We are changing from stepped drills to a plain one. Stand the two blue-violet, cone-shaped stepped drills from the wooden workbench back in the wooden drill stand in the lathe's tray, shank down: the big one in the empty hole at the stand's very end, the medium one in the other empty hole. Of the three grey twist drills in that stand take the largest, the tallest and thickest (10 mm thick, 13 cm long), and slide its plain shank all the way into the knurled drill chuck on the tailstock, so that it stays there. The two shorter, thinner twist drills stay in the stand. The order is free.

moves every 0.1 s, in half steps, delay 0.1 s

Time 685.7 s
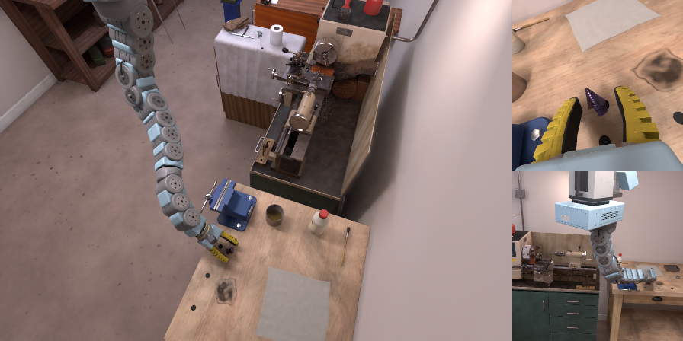C559 R476771321568565466456500410055e417715397

R500502500500500500466
hold
hold
hold
R500496500
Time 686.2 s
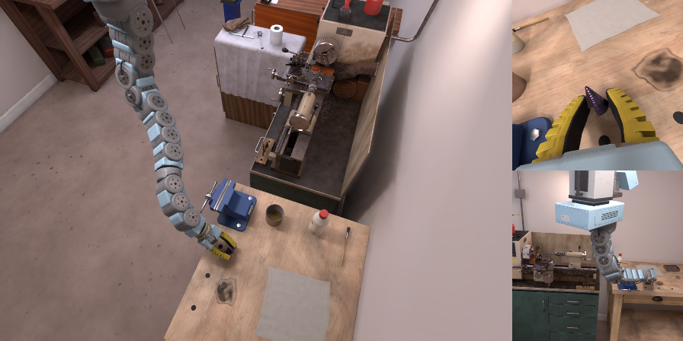C559 R475771321568565466456500410029e417715396

R500482500
R502464499
R502442499
R500420498
R503406497
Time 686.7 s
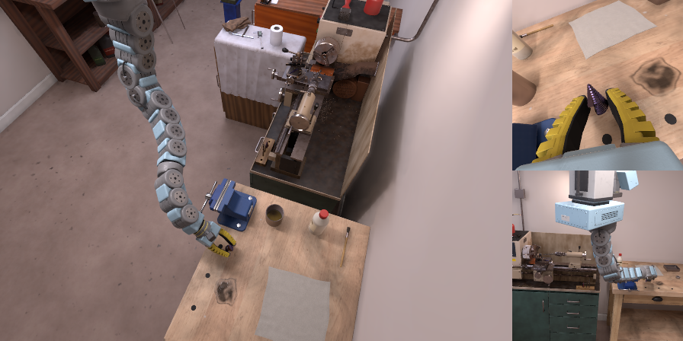C559 R475759321568564466456499410026e423711400

R503404497500502500500
R500418498502510500500
R499436498502518499500
R496450499500526500500e542492532
R494458499500532500500e544498541
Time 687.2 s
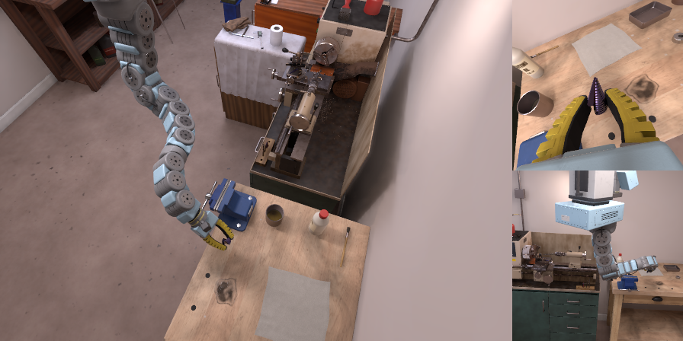C559 R474740321565565460447501415026e430703403

R492466498500536500500e543498543
R488472499498536501500e539504544
R484480500498536501500
R477486501498536500500
R474498506500534500500
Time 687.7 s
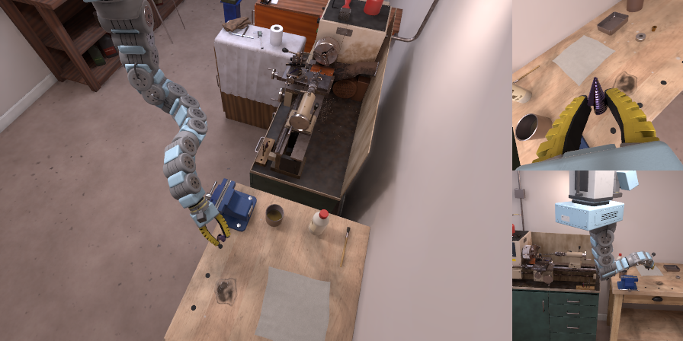C559 R470732322547565440420501439026e442704416

R468506507500534502500
R468508507498534501500
R473510508498530500500
R480508506500522500500
R487504501500514502500
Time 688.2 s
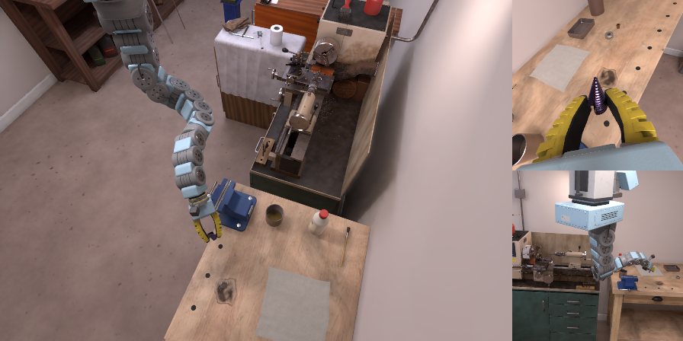C559 R462734323529564429407500462026e447705425

R496500501
hold
hold
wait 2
B500501500
B497504500
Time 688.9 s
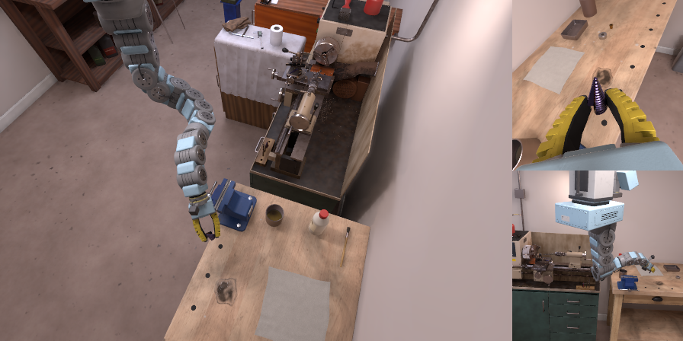C559 R461735324526565428406500466026e448705426

B492510500
B488517500
B483524500
B479530501
B474536501
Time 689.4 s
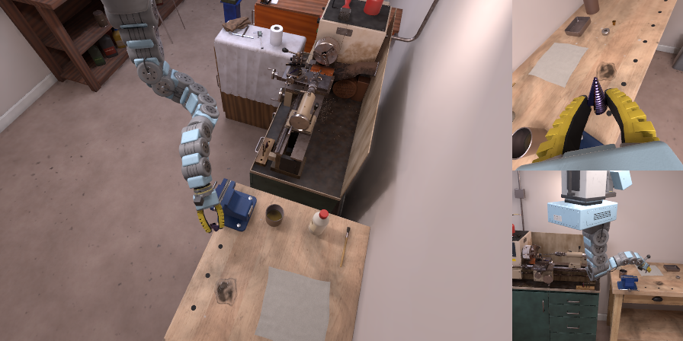C559 R465734334526565428406500466026e451705434

B470541500
B468545500
B465549501
B463552501
B462554501
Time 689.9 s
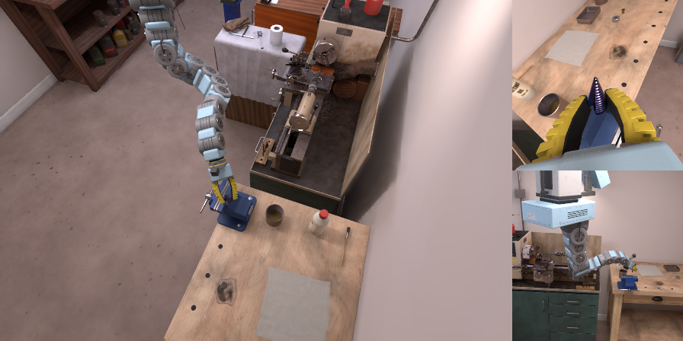C559 R477735366526565428406500466026e464705469

B461555501
B460555501
B461554500
B463553500
B464551501
